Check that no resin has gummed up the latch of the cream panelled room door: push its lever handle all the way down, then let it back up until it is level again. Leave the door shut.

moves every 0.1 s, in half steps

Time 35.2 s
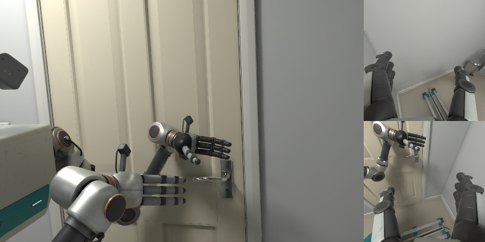C508 R480569458552531579585489448126t500425645i523574647m500574647r477574647e409602360 L520569534571522433431501428126t500576645i523426647m500426647r477426647e440628585

hold
B496500500
B486500500
B473501499
B461502499
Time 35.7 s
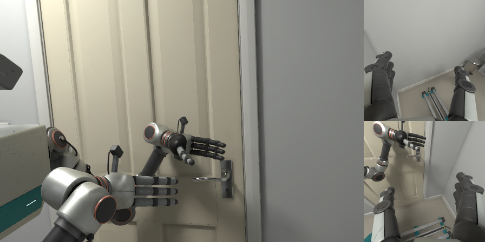C508 R473570460552531579585490448126t500425645i523574647m500574647r477574647e404602361 L514569535570522433431501428126t500576645i523426647m500426647r477426647e434628586

B451501499
B443501499
B439502498
B439502498
B441502499
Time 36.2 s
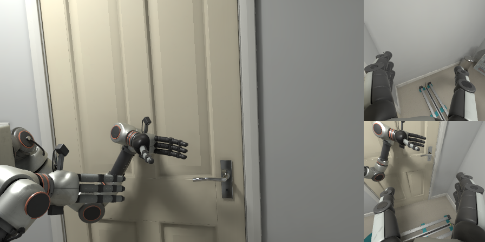C508 R440569469553531579585489448126t500425645i523574647m500574647r477574647e373602369 L482569544570522432430501428126t500576645i523426647m500426647r477426647e405628595

B446501499
B455501499
B466501499
B478500499
B491500499
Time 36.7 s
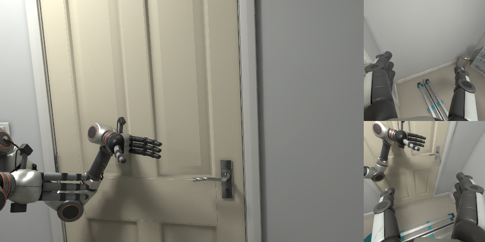C508 R421569474553531579584489447126t500425645i523574647m500574647r477574647e351602375 L462568548570522432430501428126t500576645i523426647m500426647r477426647e383628600

hold
hold
hold
hold
hold
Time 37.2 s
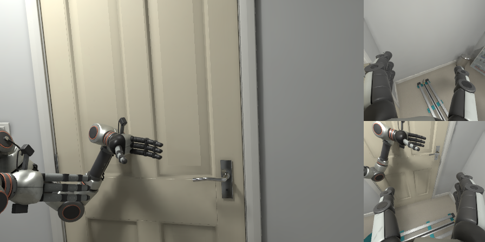C508 R422569473553531579584489447126t500425645i523574647m500574647r477574647e351602375 L463569548570522432430501429126t500576645i523426647m500426647r477426647e383628600

hold
hold
hold
L500498498498500500500
L501492494490500503500e501502496
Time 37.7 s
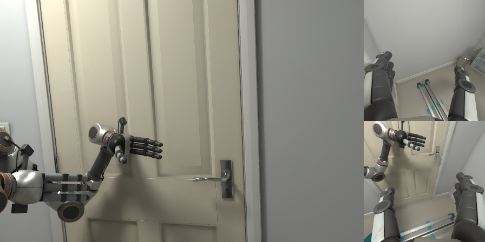C508 R422569473553531579584489447126t500425645i523574647m500574647r477574647e350602375 L463568548570521432430500429126t500576645i523426647m500426647r477426647e383628600

L504482484477500505500e501502494
L507474477467500508500e502504488
L510466473454500512500e500506484
L510456471441502516500e499508480
L512448471429506521500e500510474
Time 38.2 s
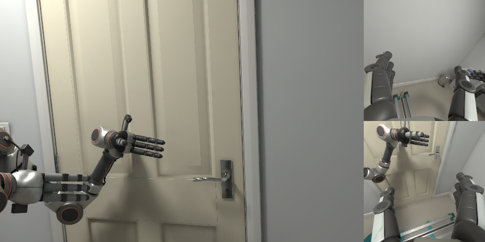C508 R422569473553531579584489447126t500425645i523574647m500574647r477574647e350602375 L466558541568499427432462438126t500576645i523426647m500426647r477426647e384629597

L514442474418508527500e500512470
L517436482409512532500e501512466
L517434490400516535500e499514464
L522440501392520540500e497514459
L528448514385526543500e496514455
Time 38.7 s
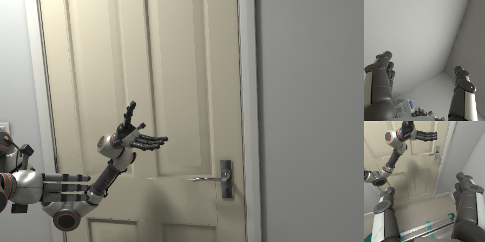C508 R422569473553531579584489447126t500425645i523574647m500574647r477574647e350602375 L471540538565456439451413510126t500576645i523426647m500426647r477426647e384632588

L535460527379530544500e496514453
L542476536375534546500e497514451
L547496543373536543500e497512451
L552518547372534539500e495510451
L554542548372532537500e495508451
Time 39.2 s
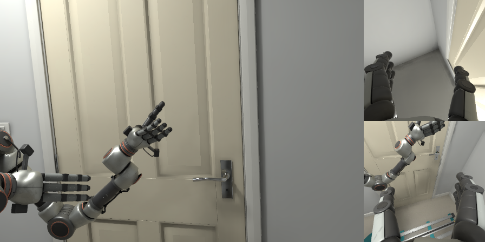C508 R422569473553531579584489447126t500425645i523574647m500574647r477574647e350602375 L484538551575435485498476597126t500576645i523426647m500426647r477426647e384635577

L553564541374530533500e495508451
L550584533379524530500e494506453
L543596524383518527500e496504455
L534602515392510522500e496502457
L525606505401504519500e495502459
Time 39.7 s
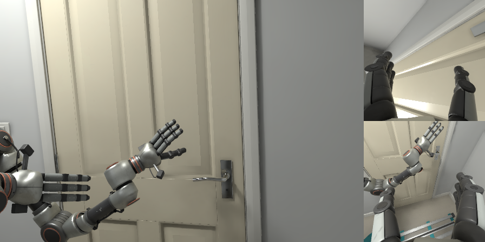C508 R422569473553531579584489447126t500425645i523574647m500574647r477574647e350602375 L495563559589463528511576564126t500576645i523426647m500426647r477426647e383636565

L516604500411500518500e497500461
L507598493421496516500e497500465
L500586488434492513500e498498469
L496572487448490511500e499498476
L495556489460492509500e499498480
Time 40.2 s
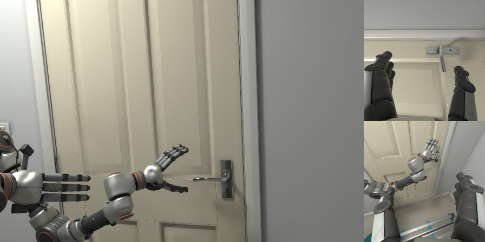C508 R422569473553531579584489447126t500425645i523574647m500574647r477574647e350602375 L496587557589497546500600506126t500576645i523426647m500426647r477426647e382636557

L495540491471494506500e500498484
L495524495481494506500e501498490
L498512498
hold
hold
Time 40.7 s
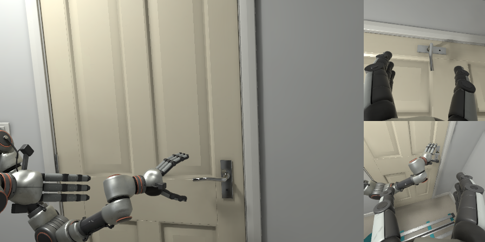C508 R422569473553531579584489447126t500425645i523574647m500574647r477574647e350602375 L496592556587505548498600494126t500576645i523426647m500426647r477426647e382636555

L502494502494496503500t500499500i500501500m500501500r500501500
L505490505487490508500t500493500i500507500m500507500r500507500
L509484505480486511500t500488500i500512500m500512500r500512500
L511482508476484515500t500489500i500511500m500511500r500511500
L513482510474482517500t500491500i500511500m500511500r500511500
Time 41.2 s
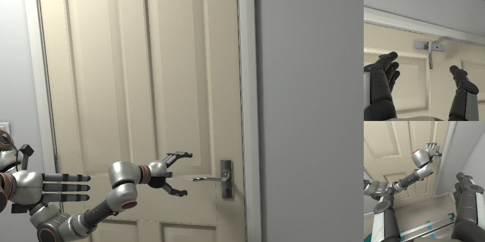C508 R422569473553531579584489447126t500425645i523574647m500574647r477574647e350602375 L498589558580522555490597477109t500564645i523438647m500438647r477438647e388630546

L513484510473480519500t500493500i500511500m500511500r500511500
L513486510473480519500t500494500i500511500m500511500r500511500
L513486512474482517500t500494500i500511500m500511500r500511500
L514488514474482517500t500493500i500511500m500511500r500511500
L514490514474480517500t500492499i500511500m500511500r500511500
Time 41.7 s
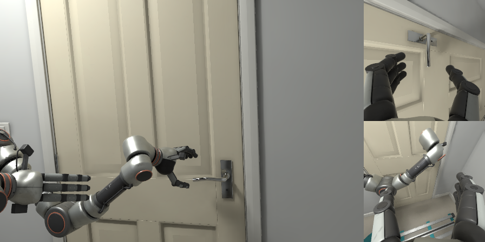C508 R422569473553531579584489447126t500425645i523574647m500574647r477574647e350602375 L501586562564548560482585450084t500556646i523454647m500454647r477454647e400614535

L514490514474480517500t500491499i500511500m500511500r500511500
L514492514474482517500t500490500i500512500m500512500r500512500
L516494514474482517500t500490500i500512500m500512500r500512500
L516494516474482517500t500490500i500512500m500512500r500512500
L516496518474482517500t500490500i500513500m500513500r500513500
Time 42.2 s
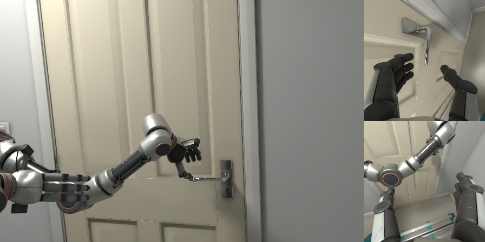C508 R422569473553531579584489447126t500425645i523574647m500574647r477574647e350602375 L505585566544572554481566428055t500543645i523471647m500471647r477471647e411595532

L516498518474482517500t500489500i500513500m500513500r500513500
L514498516478484515500t500488500i500513500m500513500r500513500
L512500514482488512500t500488500i500511500m500511500r500511500
L509500509487492508500t500487499i500506499m500506499r500506499
L505500507491494505500t500487499i500504499m500504499r500504499
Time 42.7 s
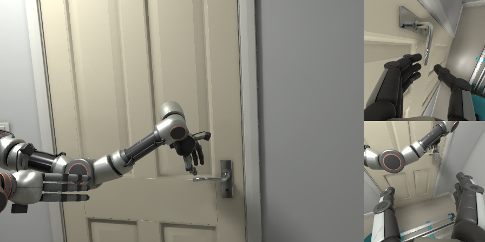C508 R422569473553531579584489447126t500425645i523574647m500574647r477574647e350602375 L508585569529585545484550415024t500528645i523486647m500486647r477486647e419579536

Lt500487500
Lt500488500
Lt500496498i500503499m500503499r500503499
Lt500498500i500501500m500501500r500501500
Lt500498499i500499500m500499500r500499500
Lt500491497i500503499m500503499r500503499
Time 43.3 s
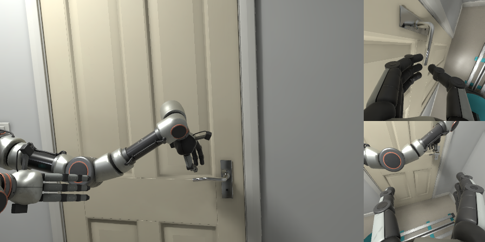C508 R422569473553531579584489447126t500425645i523574647m500574647r477574647e350602375 L508585570528585544485550415011t500516644i523488646m500488646r477488646e419578537

L502502502t500499501i500502501m500502501r500502501
L505514507498500500500t500497501
L509526511t500499502i500501501m500501501r500501501
L510534515t500496499i500502499m500502499r500502499
L512536518t500499500i500501500m500501500r500501500
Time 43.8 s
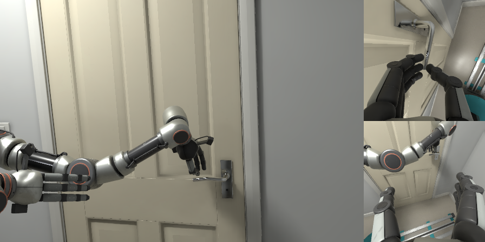C508 R422569473553531579584489447126t500425645i523574647m500574647r477574647e350602375 L510592572528586544485549414003t500512644i523491646m500491646r477491646e420580539

L512532518t500499500
L510528514i500499500m500499500r500499500
L507522509
L503514506499500496500
L501514506497500490500
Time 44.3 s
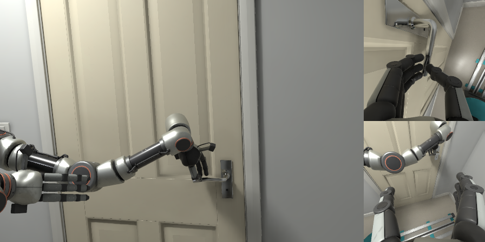C508 R421569473553531579584489447126t500425645i523574647m500574647r477574647e350602375 L511597575530585543486549414004t500512645i523490646m500490646r477490646e419583541

L499520506494500481500
L499528506492500473500
L501530506490500468500
L501530506490498466500
L503532505490498466500
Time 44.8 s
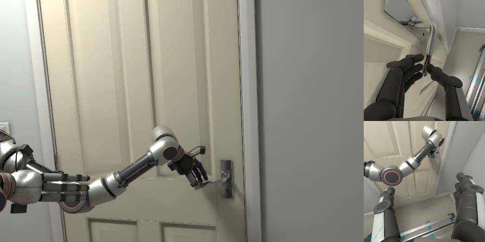C508 R421569473553531579584489447126t500425645i523574647m500574647r477574647e350602375 L511604575552577536498543410005t500512645i523490646m500490646r477490646e412599537

L505534505491500464500
L507534505491500464500
L510534503491498464500t500498500
L510532501491498464500
L510528503492500469500
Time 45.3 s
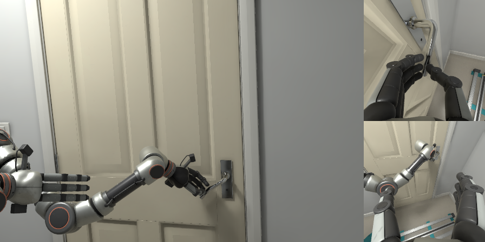C508 R421569473553531579584489447126t500425645i523574647m500574647r477574647e350602375 L513611574575559530511533406004t500512645i523490646m500490646r477490646e400614535

L512524504493500475500
L510520503494498481500
L509516505496498487500t500499501
Lr500501500
L511514508500500498500
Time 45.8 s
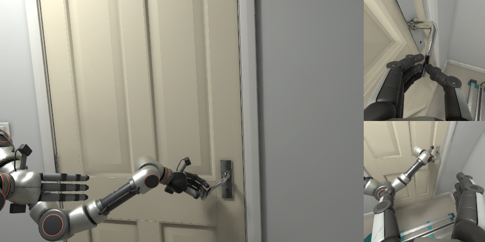C508 R421569473553531579584489447126t500425645i523574647m500574647r477574647e350602375 L514612574582550528515528405002t500510644i523490646m500490646r477489647e395620534

Lt500501501r500502500
L511514508r500503500
L511512508500498502500
L509508507501498508500t500502502
L507502509504500517500r500503500
